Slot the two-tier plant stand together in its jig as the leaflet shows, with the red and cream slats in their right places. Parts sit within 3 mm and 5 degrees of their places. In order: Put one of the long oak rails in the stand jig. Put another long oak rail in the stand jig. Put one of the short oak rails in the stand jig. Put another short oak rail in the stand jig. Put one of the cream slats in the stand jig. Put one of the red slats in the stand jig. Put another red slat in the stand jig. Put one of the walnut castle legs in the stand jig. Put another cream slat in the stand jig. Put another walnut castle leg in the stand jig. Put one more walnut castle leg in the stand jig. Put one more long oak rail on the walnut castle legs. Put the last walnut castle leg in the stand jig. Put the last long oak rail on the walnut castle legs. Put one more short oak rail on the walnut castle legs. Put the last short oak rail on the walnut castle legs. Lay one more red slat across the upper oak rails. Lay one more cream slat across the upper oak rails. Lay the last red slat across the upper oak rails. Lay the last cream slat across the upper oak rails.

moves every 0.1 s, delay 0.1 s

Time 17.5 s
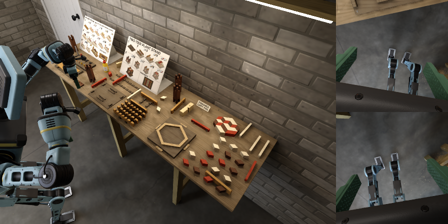C548 R373714412500600500541500409110e388695345 L357712507500600500541500409110e295689541

hold
R500498500 L500498500
R500492500e499492500 L500492500e505503500
R499485500e498485499 L499484499e506497499
R499479500e497479499 L499479500e502486498
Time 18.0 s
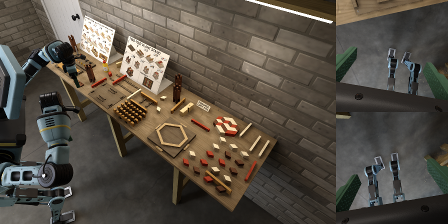C548 R373712412500600500541500409110e388694345 L357710507500600500541500409110e296689541

R499474500500500499500e496476500 L499474500501500499500e499478497
R499472500e496475500 L500472500e499476496
R500476500e496477499 L500475500e499477497
R500477500e496478498 L500477500e498477497
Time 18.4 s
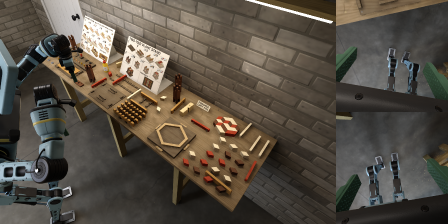C548 R373701412501600500541500409110e386684345 L356698507501600501541500409110e296681539

R500478500e496479499 L500478499e498478497
R499478499e496480499 L500478499e498479497
R500479499e496480498 L499479500e497479497
R500481500e496481498 L499482500e497481498
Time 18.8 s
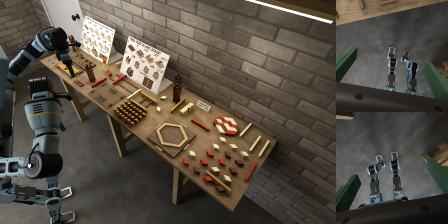C548 R373691411501600500541500409110e385674345 L356689507501600501541500409110e295672538

R500480500e495479498 L500480500e497480497
R500479500e494478498 L501478500e497478496
R500480500e493479498 L501480500e496478495
R501485501e493481497 L501486500e495480495
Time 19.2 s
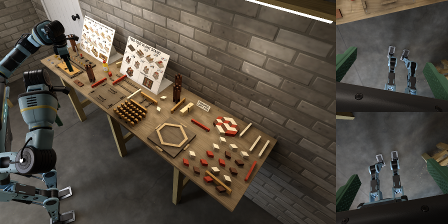C548 R373682411501600500541500409110e383665344 L356680507501600501541500409110e294662536

R502493501e495487497 L501494501499500501500e496487496
R502501501500500501500 L502502501e501497498
hold
hold
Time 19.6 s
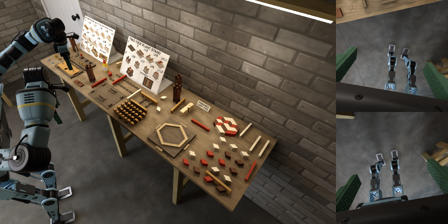C548 R373680412500600500541500409110e380660343 L357679507500600500541500409110e293657535

hold
hold
R502508494500507500460e498499490 L494502509500490500460e488494506
R506519487500514500460e496499477 L489506518500480500460e477489510
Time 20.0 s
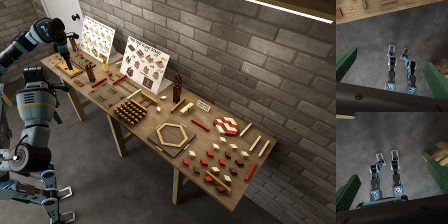C548 R373680412500600500540500408109e380660343 L357678507500600500542500409110e293657535

R509529481500521500460e492496467 L484509524500473500460e470487513
R510534477500525500460e489495461 L481511526500469500460e466486512
R510539473500528500471e490505463 L480512528500468500467e467490511
R509541472500530500500e492516466 L481512529500468500500e471499511
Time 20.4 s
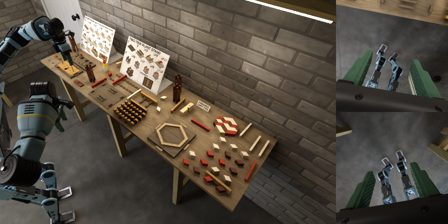C548 R377694403500600500508500400051e377659330 L349683518500600500576500435056e281652539

R508543472500531500500e492521468 L481512529500467500500
R508543471500531500500e490521468 L480512529500467500500
R509541471500530500500e488520469 L479511529500468500500
R510541472500530500500e488520473 L479512530500468500500
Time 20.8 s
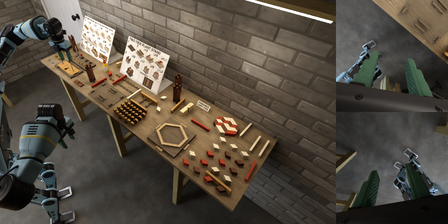C548 R381712390500600500463500407044e374667316 L341688531500600500597500478044e269654544

R511540474500530499500 L480512530501468500500
R512542474500530500500 L479515529500468500500
R512539475500529500500 L481511526500471500500
R510537476500527500500 L484509522500476500500
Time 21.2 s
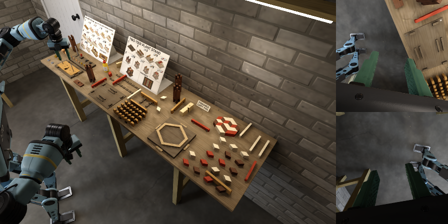C548 R386730379499600500426500433044e368675305 L332694543500600500597500525044e259659548

R507532480500522499500 L491505513501486500500
R505526484500517499500 L497502504
R502514490500510500500
hold
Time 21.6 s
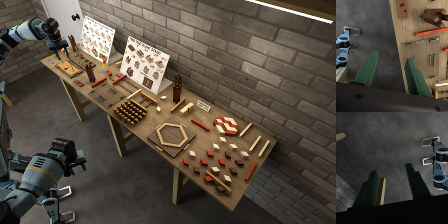C548 R389743371500600500409500458044e364681299 L329696548500600501591499541044e254661549

R500500500
hold
hold
B506502505
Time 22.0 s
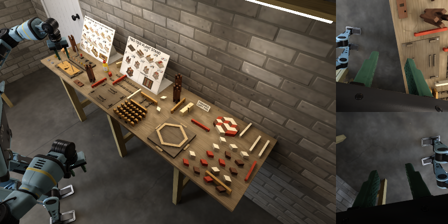C548 R389743371500600500409500459044e363681298 L329696548500600501591500541044e254661549

B516506515
B527511526
B538516535
B547520543
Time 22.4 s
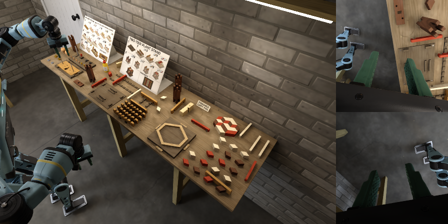C548 R396743383500600500411500454044e372681307 L327695556500600501589499546044e253661553

B553523550
B557526555
B559527557
B559527557
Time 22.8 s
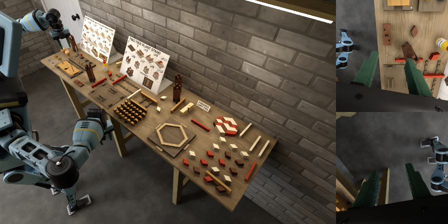C548 R415743423500600500419500441044e401681341 L320696584500600501581499559044e248661568

B557526555
B553523550
R499499499 B547520544
B539517537
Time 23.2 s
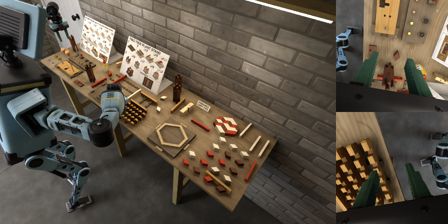C548 R428743467500600500430500429044e427681385 L308696611500600501570500571044e239661584

B529513528
B518508518
hold
L499498496500500500500
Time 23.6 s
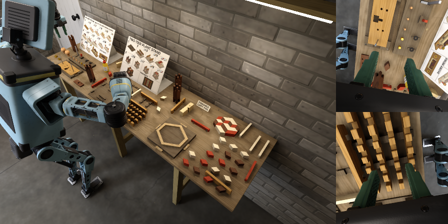C548 R431743489500600500435499424044e438681411 L301696623500600500565500576044e233661592

hold
hold
hold
hold
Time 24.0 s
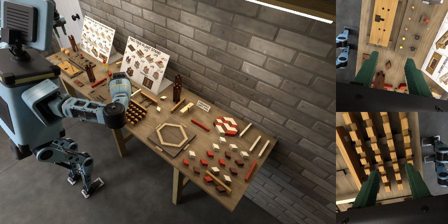C548 R430743487500600500435500424044e438681410 L301696621500600500565500576044e233661591

hold
hold
hold
hold
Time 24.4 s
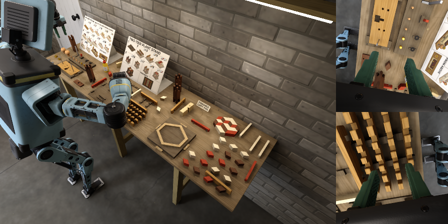C548 R430743487500600500435500424044e438681411 L301696622500600500565500576044e233661592

L506510495500491500500
L513520488500481500500
L518528484500474500500
L521532484500470500500
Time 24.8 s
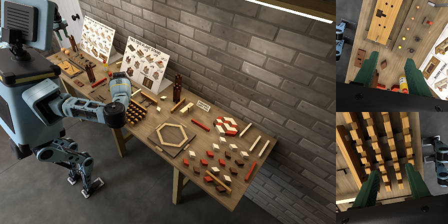C548 R430743487500600500435500424044e438681411 L304701619500600500550500587044e233662592

L523536482500468500500
L523536480500467499500e513503505
L523534479500466499500
L523532480500466500500
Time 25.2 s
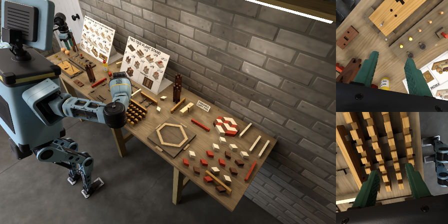C548 R430743487500600500435500424044e438681411 L314717611500600500505500600044e238664594

L522533481500467500500
L521533482500467499500
L520532482500467499500e521506505
L519532483500468500500e522503504
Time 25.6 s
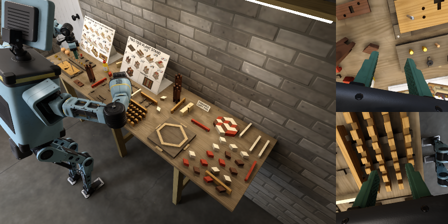C548 R430743487500600500435500424044e438681411 L324731602500600500456500590044e246667597

L518530485500471500500
L517526487500476499500
L510517492500486499500
hold
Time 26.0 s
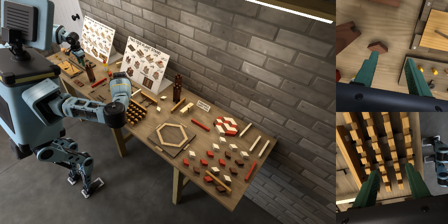C548 R430743487500600500435500424044e438681411 L331743596500600500426500567044e255669598

hold
L499499500500500500500
hold
R500502500500500500477
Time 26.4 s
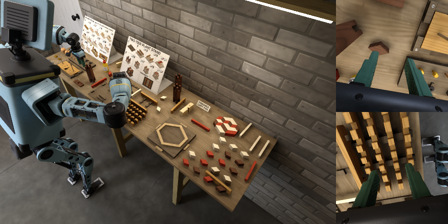C548 R430743487500600500435500424044e438681411 L331743596500600500424500565044e256670599

R500511498
R501521495
R501527494500501500500
R501529496
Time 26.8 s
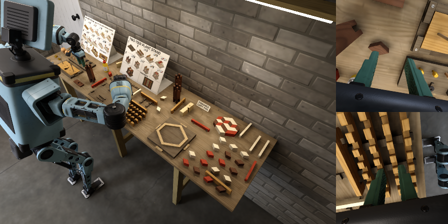C548 R431749486500600500435500424021e438682410 L331743596500600500424500565044e256669599

R500527497
R500523498
R500519499
R500514499
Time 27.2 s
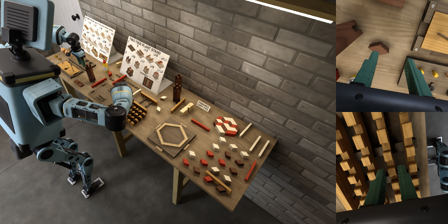C548 R431760485500600500434500425021e438686410 L331743596500600500424500565044e256669599

R500508499
hold
hold
hold
R500500500500500500479
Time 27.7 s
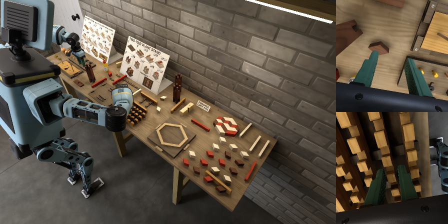C548 R431763485500600500434500425021e438687411 L331743596500600500424500565044e256669599

hold
hold
hold
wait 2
R499489501
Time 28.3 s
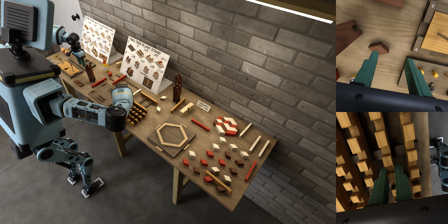C548 R431763485500600500434500425011e438687411 L331743596500600500424500565044e256669599

R498476501
R497463503 L500500500
R496457507
R490459520e506485517
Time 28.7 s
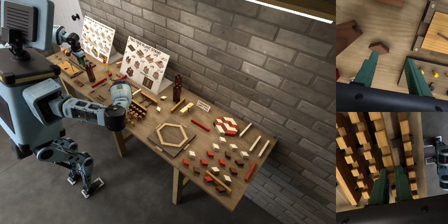C548 R430751486500600500434500425011e438685410 L331743596500600500424500565044e256669599

R483467533
R478478541 L500500501
R475486545
R474494547
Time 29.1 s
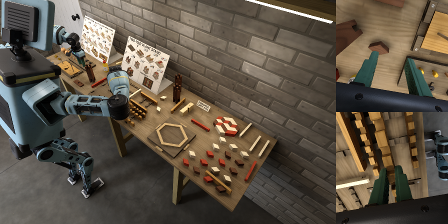C548 R422739500500600500434500425011e441680422 L331743596500600500424500565044e256670599

R474498548
R475501547e495497554
R475504545e492497551
R475508543500500499500
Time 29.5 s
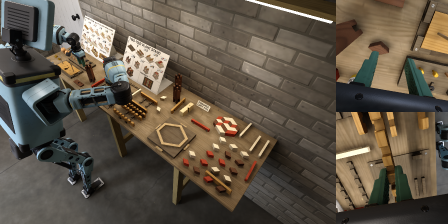C548 R411738520500600500434500425011e441679446 L331743596500600500424500565044e256670599

R474514541
R475517541
R477521540
R480525532
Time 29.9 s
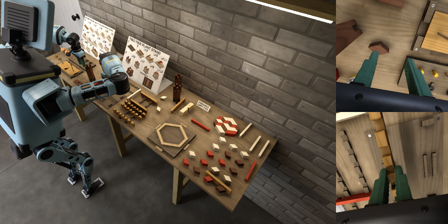C548 R400744538501600499434499425011e435681467 L331743596500600500424500565044e256670599

R485526524
R492525514
R496520507
R499512502
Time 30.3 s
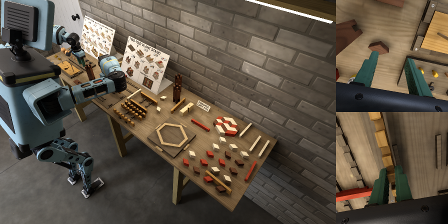C548 R395755547501600499434500425011e428687479 L331743596500600500424500565044e256670599

R500504501500500500500
R500500500
hold
R500500500
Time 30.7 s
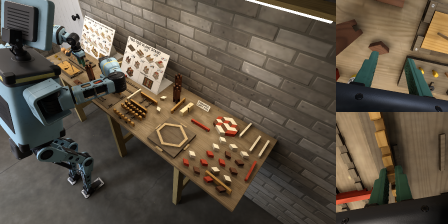C548 R394757547501600499434500425011e428689480 L331743596500600500424500565044e256670599

R500503500
R499506499
R498505499
R499502500
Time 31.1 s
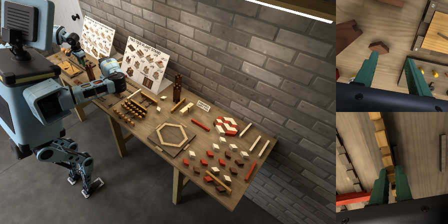C548 R394759547501600499434500425011e428690480 L331743596500600500424500565044e256670599

hold
hold
R500502500
R499505500
R500510499
